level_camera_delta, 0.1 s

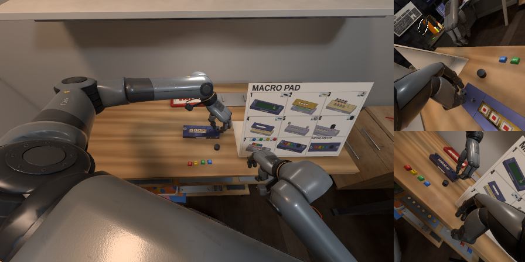R 213 542 188, 1 100 -5, -16 5 99, 31, tips 17 23 123, 26 71 125, 6 71 125, -13 40 67. L 94 549 387, 0 100 1, -89 0 46, 15, tips 16 -31 123, 25 -63 125, 6 -63 125, -13 -40 67. Head 22 56. Camera 595, 0 83 56, 100 0 0

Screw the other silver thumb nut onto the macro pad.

R500500500500500500499t500501500i500500500m500500500r500499499 L499496498500496500501t500500500i500500500m500500500r500500500
